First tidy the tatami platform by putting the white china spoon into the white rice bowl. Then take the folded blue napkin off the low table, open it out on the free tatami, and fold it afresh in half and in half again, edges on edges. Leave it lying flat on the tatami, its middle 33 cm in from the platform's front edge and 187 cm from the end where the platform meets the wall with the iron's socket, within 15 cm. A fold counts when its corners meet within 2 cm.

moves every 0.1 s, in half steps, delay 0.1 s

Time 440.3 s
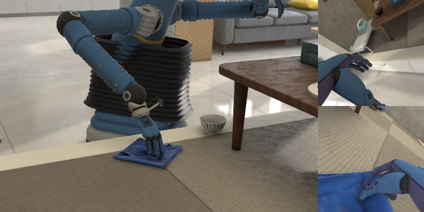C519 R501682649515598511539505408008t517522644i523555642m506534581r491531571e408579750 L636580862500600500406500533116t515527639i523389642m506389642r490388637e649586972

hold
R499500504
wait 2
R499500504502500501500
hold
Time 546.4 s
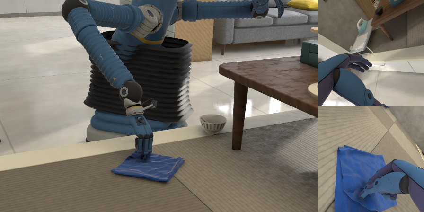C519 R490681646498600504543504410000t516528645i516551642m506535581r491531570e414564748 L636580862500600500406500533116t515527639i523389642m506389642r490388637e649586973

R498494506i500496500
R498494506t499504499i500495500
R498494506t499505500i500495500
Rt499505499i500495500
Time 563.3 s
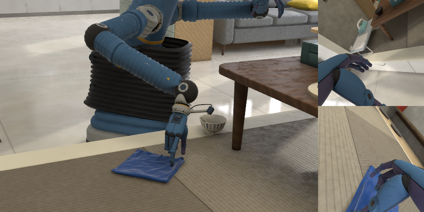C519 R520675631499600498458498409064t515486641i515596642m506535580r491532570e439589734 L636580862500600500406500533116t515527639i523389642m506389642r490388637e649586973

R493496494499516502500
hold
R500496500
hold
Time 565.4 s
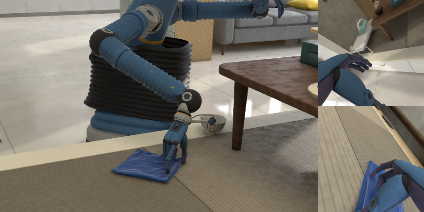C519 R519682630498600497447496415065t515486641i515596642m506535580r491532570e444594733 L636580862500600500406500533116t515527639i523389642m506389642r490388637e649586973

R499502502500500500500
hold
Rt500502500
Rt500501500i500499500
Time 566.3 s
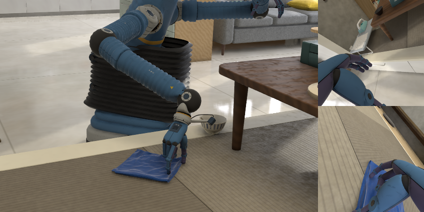C519 R519682630499600498446498416064t515487642i520598643m506535577r491532567e444594733 L636580862500600500406500533116t515527639i523389642m506389642r490388637e649586973

Ri502506500
hold
Ri500502500
hold
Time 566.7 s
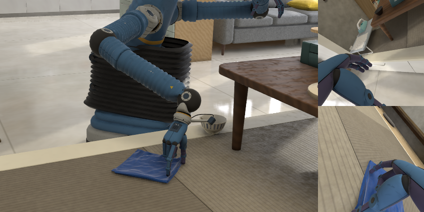C519 R519682630499600498446498416067t515489643i524608643m506535577r491532567e444594733 L636580862500600500406500533116t515527639i523389642m506389642r490388637e649586972

R499502502
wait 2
R499496502
R499490502
R499476502498498501500
R499462504498494499500
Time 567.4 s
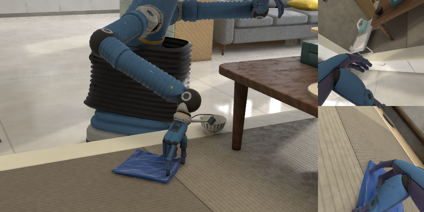C519 R519682630499600498447497416064t515492643i523608642m506535577r491532567e444594733 L636580862500600500406500533116t515527639i523389642m506389642r490388637e649586972

R497466510500482500500
R494480513500470500500
R495492515500462500500
R493494515500462500500
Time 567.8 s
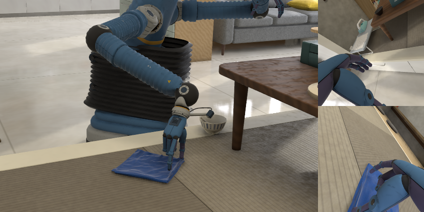C519 R519677631499600497457497410063t515494643i523608642m506535577r491532567e439589734 L636580862500600500406500533116t515527639i523389642m506389642r490388637e649586973

R495494515500462500500e474488509
R495494515500462500500
R496494513501462498500
R493496515502462499500
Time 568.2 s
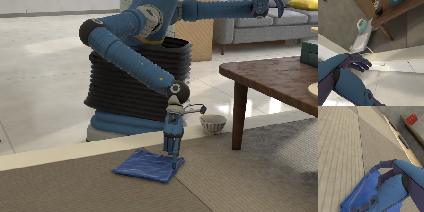C519 R518677634499600497484497401063t515494643i523608642m506535577r491532567e432584737 L636580862500600500406500533116t515527639i523389642m506389642r490388637e649586973

R493494515502464499500
R495494515500464500500
R493496515500462500500
R493496515501462498500
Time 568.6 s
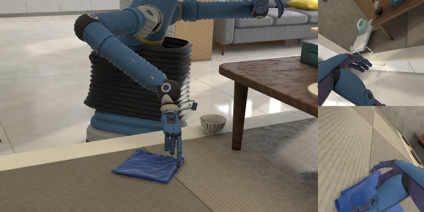C519 R517677637499600498511498401063t515494643i523608642m506535577r491532567e427579739 L636580862500600500406500533116t515527639i523389642m506389642r490388637e649586973

R495494515502462499500
R495494515502462499500
R496496513501462498500
R496496513500462500500
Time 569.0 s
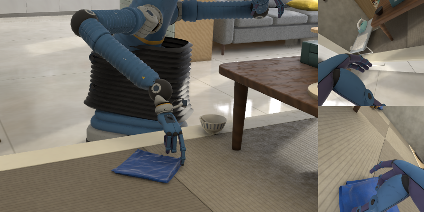C519 R516677640500600498539499408063t515494643i523608642m506535577r491532567e424575741 L636580862500600500406500533116t515527639i523389642m506389642r490388637e649586973

R495494515502464501500
R495494515502464499500
R493494515501462498500
R493496515500462500500
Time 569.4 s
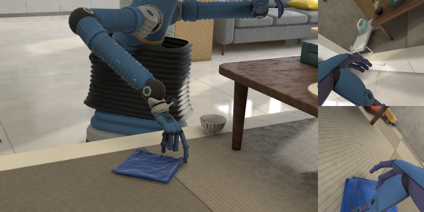C519 R515677642500600499562499422063t515494643i523608642m506535577r491532567e421574742 L636580862500600500406500533116t515527639i523389642m506389642r490388637e649586973

R496494513500462500500
R496496513502462501500
R495496515502462501500
R495494515500464500500
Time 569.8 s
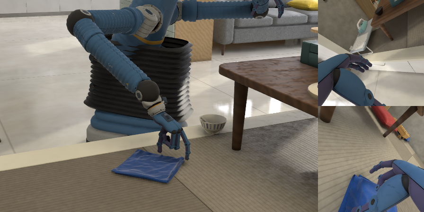C519 R514677645500600499581499442063t515494643i523608642m506535577r491532567e419577743 L636580862500600500406500533116t515527639i523389642m506389642r490388637e649586973

R497494511501472498500
R498494508501482498500
R499496504500490500500
hold
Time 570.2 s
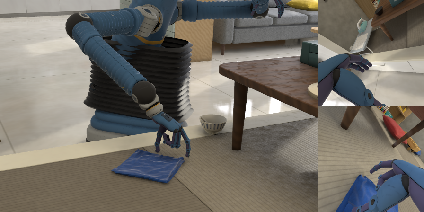C519 R514677647501600500591499459063t515494643i523608642m506535577r491532567e418580743 L636580862500600500406500533116t515527639i523389642m506389642r490388637e649586973

hold
hold
Ri500488501
Ri502483502
Ri505482502
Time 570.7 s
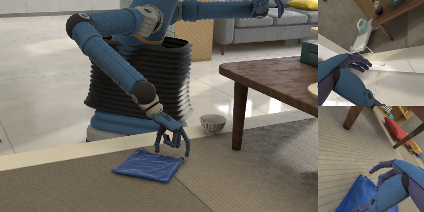C519 R513677647501600500592499461059t515494643i523600643m506535577r491532567e418580743 L636580862500600500406500533116t515527639i523389642m506389642r490388637e649586973

Ri504484501
Ri501485500
Ri499486500
Ri498488500
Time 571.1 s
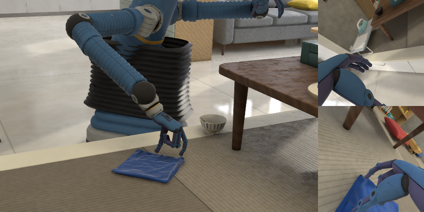C519 R513677647501600500592499461049t515492644i527579644m506535577r491532567e418580743 L636580862500600500406500533116t515527639i523389642m506389642r490388637e649586973

Ri498488500
Ri497488499
Ri497487498
Ri498491498
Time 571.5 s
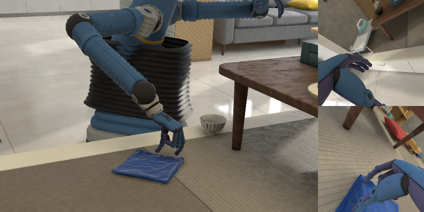C519 R513677647501600500592499461040t515494643i524563644m506535577r491532567e418580743 L636580862500600500406500533116t515527639i523389642m506389642r490388637e649586973

hold
hold
R506494502503500505500i500499500
R512496502505500510500
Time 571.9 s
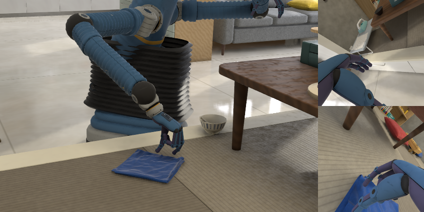C519 R513677647500600500592500461036t515494643i523556642m506535577r491532567e418580743 L636580862500600500406500533116t515527639i523389642m506389642r490388637e649586973

R525498501508500521500
R534498500512500529500
R538502499514500531500
R532506499511502526500
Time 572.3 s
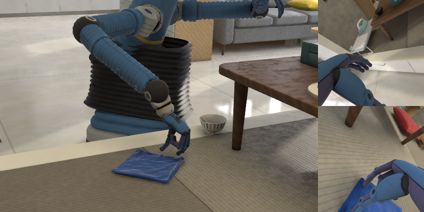C519 R518677647484599507591517462036t515494643i523555642m506535577r491532566e426582739 L637580862500600500406500533116t515527639i523389642m506389642r490388637e649586973

R518508501506500516500
R506508502
R501508498499500502500
R501510496
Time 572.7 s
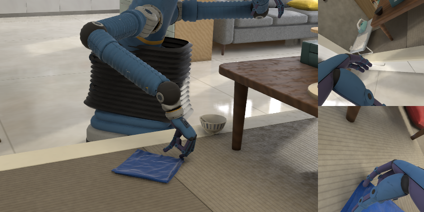C519 R521680647475596511588528462036t515494643i523555642m506535577r491532566e434587736 L636580862500600500406500533116t515527639i523389642m506389642r490388637e649586973

R502508494 L499498502
R500502492
R500496492
R500496492
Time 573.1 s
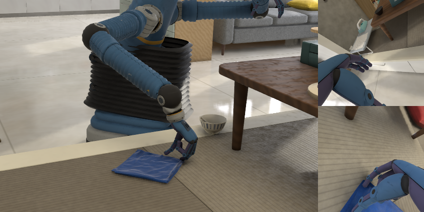C519 R522682646475596512588528462035t515494643i523554642m506535577r491532566e436588735 L636580862500600500406500533116t515527639i523389642m506389642r490388637e649586973

hold
R501496498
hold
hold
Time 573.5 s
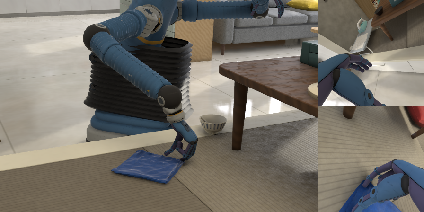C519 R522682645475596511588528462035t515494643i523554642m506535577r491532566e437589735 L636580862500600500406500533116t515527639i523389642m506389642r490388637e649586973

hold
R499494502
R499492502
R499488502
R499482502
R499472502
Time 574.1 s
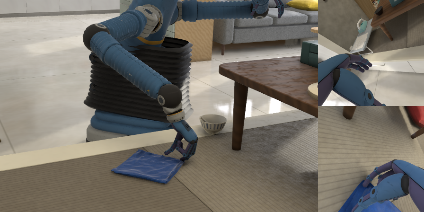C519 R522681645474596511588528462036t515494643i523555642m506535577r491532566e437589735 L636580862500600500406500533116t515527639i523389642m506389642r490388637e649586973

R495464503498502499500
R477464508497510497500
R454468513495520494500e455476518
R438476519492526491500e437468527
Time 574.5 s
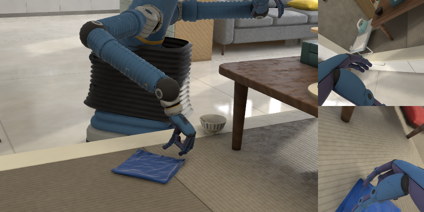C519 R518675645476596511587526457036t515494643i523555642m506535577r491532566e433586736 L636580862500600500406500533116t515527639i523389642m506389642r490388637e649586973

R430484523491530489500
R426488524491532489500 L499496502
R426490524492532491500
R428490524492532491500
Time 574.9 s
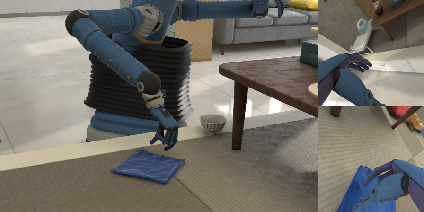C519 R505673649485599509577517438036t515494643i523555642m506535577r491532566e418577744 L636580862500600500405500533116t515527639i523389642m506389642r490388637e649586973

R428488524491532489500
R426488524491532489500
R426488524493532489500e462456537
R428488524492532491500e468456536
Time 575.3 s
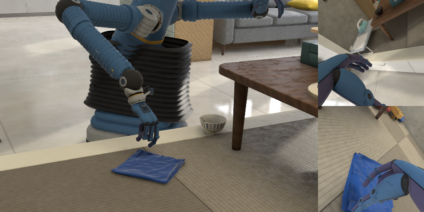C519 R490671654494600505561507421036t515494643i523555642m506535577r491532566e406565753 L636580862500600500406500533116t515527639i523389642m506389642r490388637e649586973

R430488523492530491500
R449490518493522494500
R467492511495514494500
R486496506
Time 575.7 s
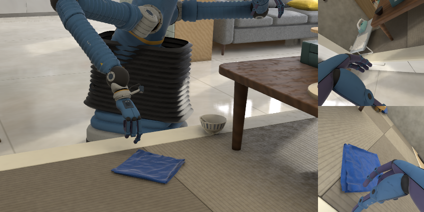C519 R478670658500600500545500411036t515494643i523555642m506535577r491532566e400555761 L636580862500600500406500533116t515527639i523389642m506389642r490388637e649586973

hold
R499496502
hold
hold
R509496498500506500500t500498501i492505500m500500504r500500504
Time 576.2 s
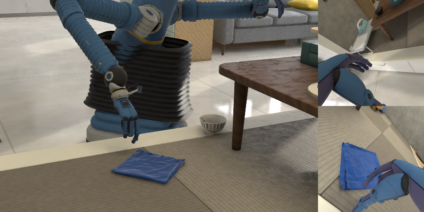C519 R477670658501600500544499410036t515494643i523555642m506535577r491532566e399554762 L636580862500600500406500533116t515527639i523389642m506389642r490388637e649586973

R521498494500512500500t500503499
R539502487500522500500t500506499 L499498502
R554504481499532502500t500508499
R563506479499536502500t500507501
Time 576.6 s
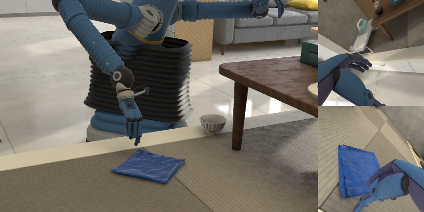C519 R482671656501600500533500405035t515497643i515560642m506535580r491532570e402555759 L636580862500600500406500533116t515527639i523389642m506389642r490388637e649586973

R565504478498536501500t500507501e541552456
R565504478498536499500t500509501
R565504480500536500500t500511501
R563504479500536500500t499512501m500499500
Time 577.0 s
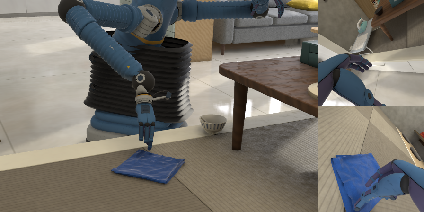C519 R496673651501600500506500400026t516507644i515560642m506535580r491532570e409564751 L636580862500600500406500533116t515527639i523389642m506389642r490388637e649586973

R565506480499536502500t499512501
R565506478499536502500t499512500
R565506478499536502500t499502500i500496499m500499499r500500499
R563504479499536502500i500500499m500499500r500500501
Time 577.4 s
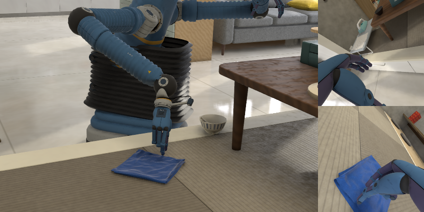C519 R510675646501600500480500402014t516519645i515560642m506536580r491532570e421574743 L637580862500600500406500533116t515527639i523389642m506389642r490388637e649586973

R562504481498534499500t499501500i500501500r500500501
R548502485498526499500t499504500
R530500492499516502500
R512496495499508502500t499504500r500500499
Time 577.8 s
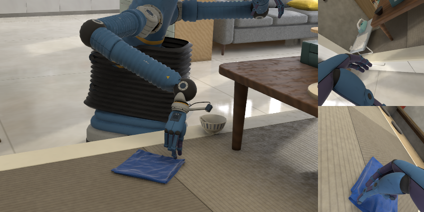C519 R521677642501600500459500409014t516518645i515560642m506536580r491532571e433585736 L637580862500600500406500533116t515527639i523389642m506389642r490388637e649586973

Rt499501500i500498500
Rt499503500i500496499m501499498r500500497
Rt499502500i499500500m500499501r500500501
R499496502t499501500i500499500m500499501r500500501
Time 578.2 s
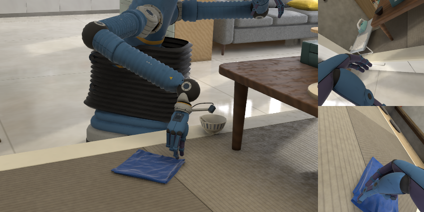C519 R522677642500600500457500410012t516520645i515558642m506536579r491532569e436587735 L636580862500600500405500533116t515527639i523389642m506389642r490388637e649586973

Rt499503500i501497499m500499498r500500499
R499494502t498502500i500501500m500499500r501500500
R501494504t499501500i500499500r500500501
R502496507t499503500i500498500m501499498r500500498
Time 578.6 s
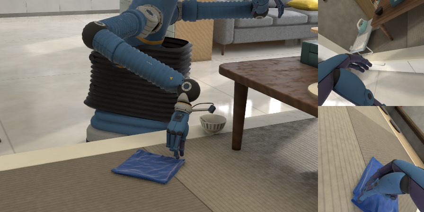C519 R522677642500600500457500410012t516521645i515558642m506536579r492531570e436587735 L636580862500600500406500533116t515527639i523389642m506389642r490388637e649586973

R507500511i500497499m501499496r500500496
R511504518m500500496
R513508521t498501500i499504501m500498502r500500503
R509510517m500499501
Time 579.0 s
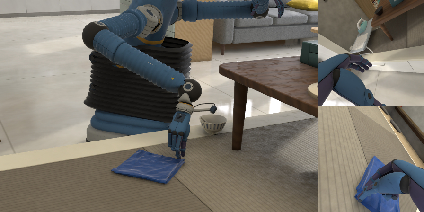C519 R524678644500600500457500410009t516522645i516556641m506536578r492531567e436587735 L636580862500600500406500533116t515527639i523389642m506389642r490388637e649586973

R505510512m500499501
R502510507498500499500m500499501
R501508502
R499504502498500501500
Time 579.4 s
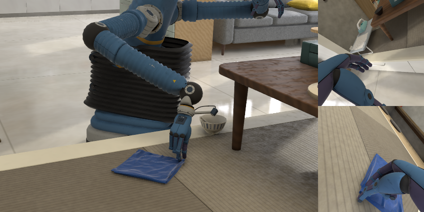C519 R525682646500600499457499410011t516522645i515560642m506536579r492532571e437587735 L636580862500600500406500533116t515527639i523389642m506389642r490388637e649586973

hold
R499498502
Rt498502499
hold
Rt498503499
Ri500498500
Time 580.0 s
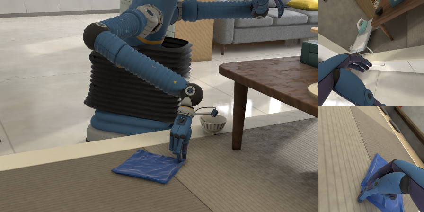C519 R525682646499600499457498410010t516523644i515560642m506536580r492532571e437588735 L636580862500600500406500533116t515527639i523389642m506389642r490388637e649586973

Rt499505500i500494500
R498496499t499505500
Rt499505500i500494500
Ri500494500
Rt499504500i500494500
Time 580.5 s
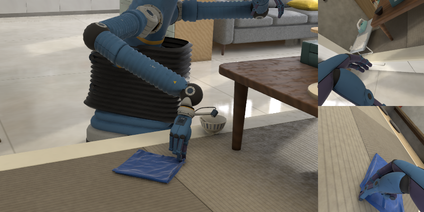C519 R525682646499600499457498410005t516525644i515554643m506536580r492532571e437588735 L636580862500600500406500533116t515527639i523389642m506389642r490388637e649586973

Rt499504500i500494500
Ri500494500
Ri500494500
Rt499504499i500494499
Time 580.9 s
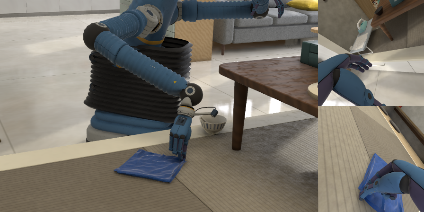C519 R525682646499600498457498410000t516526645i515546643m506536580r492532571e437588735 L636580862500600500406500533116t515527639i523389642m506389642r490388637e649586973

hold
Rt499502500i501496498
Rt499506500i501492497m500498498r500500497
Rt499509500i502490496m500500496r500500496
hold
Rm501500496r500500496
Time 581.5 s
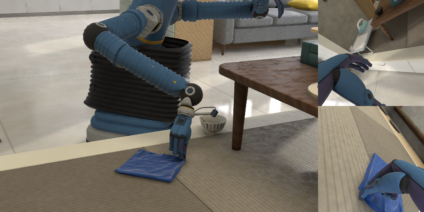C519 R525682646499600499457498410000t516526644i515543642m506536578r492532568e437588735 L636580862500600500406500533116t515527639i523389642m506389642r490388637e649586973

R498496499m501500496
R497496497r500501496
R497496497m500500496r500501497
R497496497r500501497
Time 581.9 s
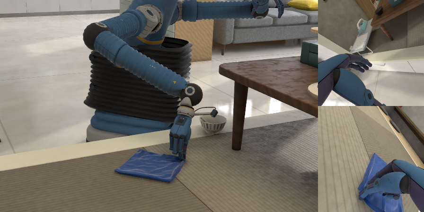C519 R525682646499600499457498410000t516526644i516542642m506536577r492532564e437588735 L636580862500600500406500533116t515527639i523389642m506389642r490388637e649586973

R497496497r500501497
R497496497m501500496r500501497
R497496497498500499500r499501498
R497496497r499502499
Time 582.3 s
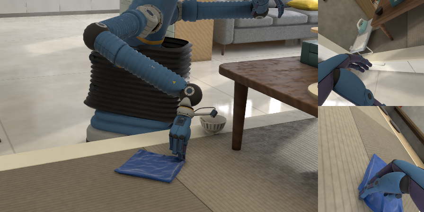C519 R524682645499600499457498410000t516526644i516542642m506537575r492534559e437588735 L636580862500600500406500533116t515527639i523389642m506389642r490388637e649586973

R497496497m500500496r500502499
hold
hold
Rm500500496
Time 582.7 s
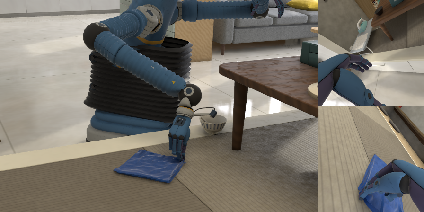C519 R524682644500600498457498410000t516526644i516542642m506537573r491536558e437588735 L636580862500600500406500533116t515527639i523389642m506389642r490388637e649586973

hold
hold
Rm501500496
hold
hold
Rm500500496
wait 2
R498494499
R498490499m500500497
R498486499
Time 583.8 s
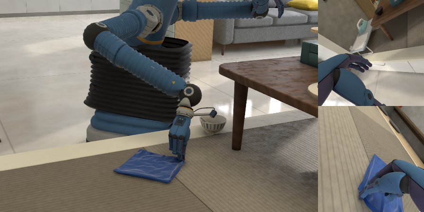C519 R524682644500600498457498410000t516526644i516542642m506537570r491536558e437588735 L636580862500600500406500533116t515527639i523389642m506389642r490388637e649586973

R498482499
R496480499
R495480496
R495482494
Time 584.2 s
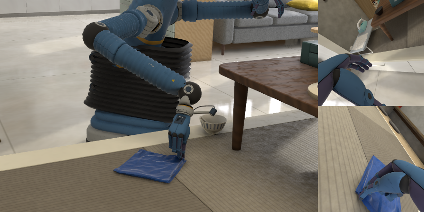C519 R523680643499600498457498410000t516526644i516542643m506538569r491536558e436587735 L636580862500600500406500533116t515527639i523389642m506389642r490388637e649586973

R496484493
R495486490
R495486490
R495488494
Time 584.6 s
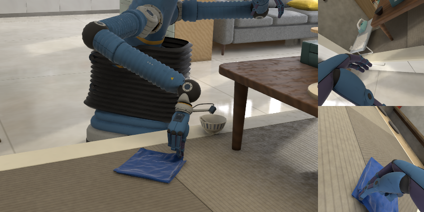C519 R522677641499600498457498410000t516526644i516542643m506538569r491536558e436587735 L636580862500600500406500533116t515527639i523389642m506389642r490388637e649586973

R497490497
hold
hold
hold
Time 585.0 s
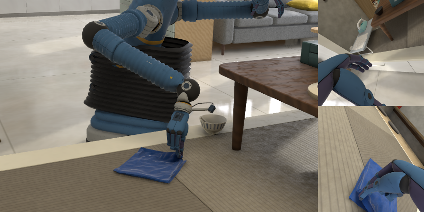C519 R522676640500600498457498410000t516526644i516542643m506538569r491536558e436587735 L636580862500600500406500533116t515527639i523389642m506389642r490388637e649586973

R499496502
R500498500502500501500
R501502498505500497500
R501506498507500496500
R499508498507500496500
R499508498507500496500
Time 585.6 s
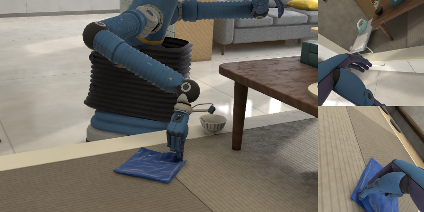C519 R522678640501600501457501410000t516526644i516542643m506538569r491536558e437587735 L636580862500600500406500533116t515527639i523389642m506389642r490388637e649586973

R499508498507500496500
R501508498507500496500
R499508498509500497500
R499506498509500497500
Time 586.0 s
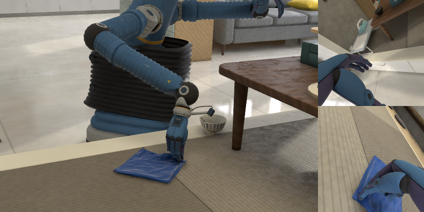C519 R522680640504600507457508410000t516526644i516542643m506538569r491536558e438588734 L636580862500600500406500533116t515527639i523389642m506389642r490388637e649586973

R500504500506500495500
R500500500503500497500
hold
R499498502m501500497
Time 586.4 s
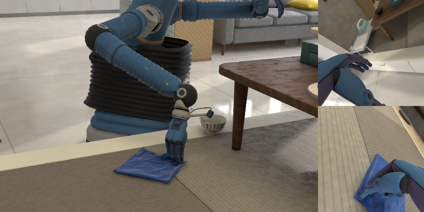C519 R522682639506599512458513410000t516526644i516542642m506538569r491536558e439589734 L636580862500600500406500533116t515527639i523389642m506389642r490388637e649586973

hold
hold
Rt497495500m500499497
hold
Rt497495500
